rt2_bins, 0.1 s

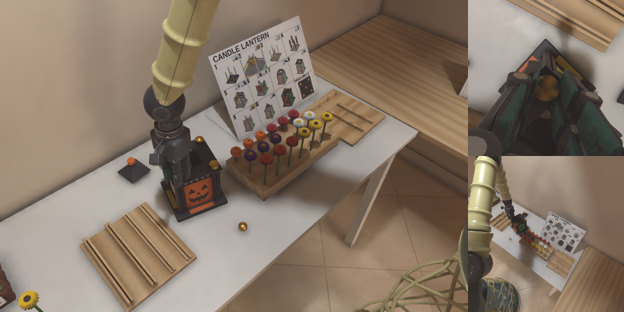R 743 -247 173, 0 0 -100, 88 -47 0, 23. Base. Camera 502 324 878, 11 -68 -73, -99 -16 0

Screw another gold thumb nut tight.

0 129 127 128 128 129 87 229 128 128 128
